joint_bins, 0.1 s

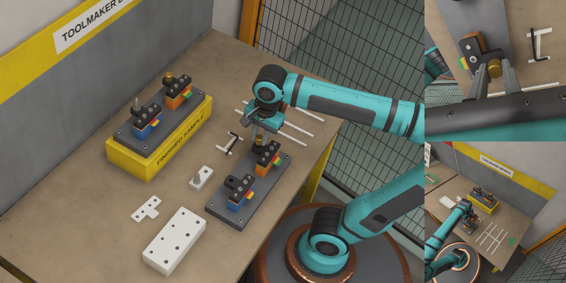R joints -4 -29 121 0 88 103, 366 21 134, 0 0 -100, 99 -16 0, 23. Camera 147 1043 1292, 22 -62 -76, -91 -41 7

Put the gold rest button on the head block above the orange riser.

128 128 128 128 128 128 0
